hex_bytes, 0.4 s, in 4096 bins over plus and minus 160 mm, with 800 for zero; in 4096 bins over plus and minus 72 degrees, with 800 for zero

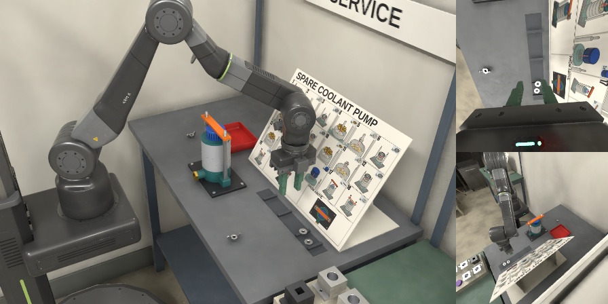R 166 744 954, -1 100 0, 89 0 45, 36. Base. Camera 873, 0 55 83, 100 0 0

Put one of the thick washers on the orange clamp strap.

59B8A0A7C800800800AB8800800800
